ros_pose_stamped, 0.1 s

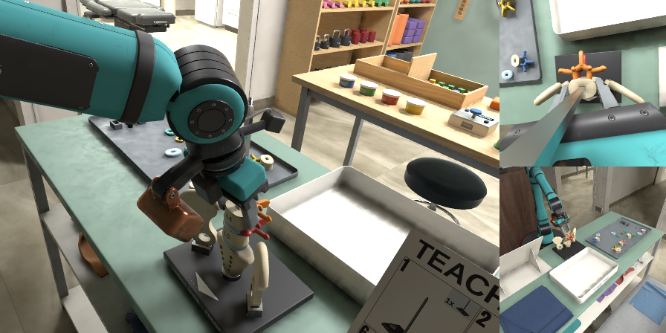R 622 -102 918, 38 9 -92, 17 -98 -3, 47. Camera 337 -446 1268, 56 65 -52, 79 -60 10
pose: {position: {x: 0.6224, y: -0.1017, z: 0.9176}, orientation: {x: -0.977, y: -0.082, z: -0.196, w: 0.032}}
gripper: {position: 0.0472}

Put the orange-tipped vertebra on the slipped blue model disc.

pose: {position: {x: 0.6218, y: -0.1005, z: 0.9175}, orientation: {x: -0.977, y: -0.082, z: -0.193, w: 0.035}}
gripper: {position: 0.0632}
